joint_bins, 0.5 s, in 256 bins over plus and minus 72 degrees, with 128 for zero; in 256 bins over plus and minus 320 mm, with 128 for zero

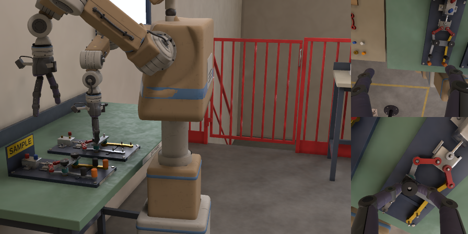R joints 92 -3 -110 94 -70 1 -109, 324 -50 930, 0 0 -100, 43 -91 0, 25, tips 0 -21 146, 0 21 146. L joints 143 41 -128 118 -73 33 -112, 338 316 1152, 0 0 -100, 0 -100 0, 126, tips 0 75 146, 0 -74 147. Torso joints 592. Base. Camera -238 1500 1472, 15 -95 -27, -99 -16 0

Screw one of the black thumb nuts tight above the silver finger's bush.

128 128 128 128 128 127 229 21 128 128 128 128 128 128 128 128 128 128 128 128 128 255 128 128 128 128 128 128 128 128 128 128
